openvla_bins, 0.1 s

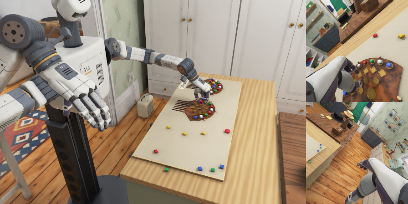R -161 34 568, 4 86 52, 92 17 -34, 96, tips 15 -12 123, 21 106 124, 4 106 125, -13 107 122, -28 104 102. L 275 -1 1330, 4 86 52, -92 -17 35, 10, tips 15 -30 124, 15 -64 125, 7 -44 68, -10 -41 61, -22 -40 56. Base. Camera 759, -4 -85 -52

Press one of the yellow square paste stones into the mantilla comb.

128 128 128 128 128 128 255 128 128 128 128 128 128 128 128 128 128 128 128 128 128 128 126 138 113 128 130 129 26 128 128 128 128 128 128 128 128 128 128 128 128 128 127 129 128 128 128
